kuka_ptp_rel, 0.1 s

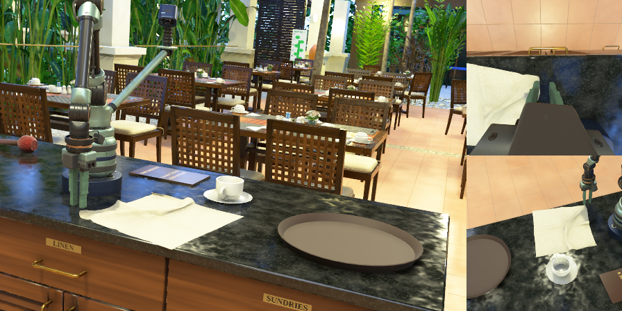R joints 62 13 144 24 34, 118 -223 38, -2 3 -100, -99 10 2, 20. Camera 968 -1354 492, -35 91 -21, 92 37 8

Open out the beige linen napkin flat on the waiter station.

PTP_REL {A1 -0.12, A2 -0.03, A3 -0.03, A4 0.06, A5 0.12}
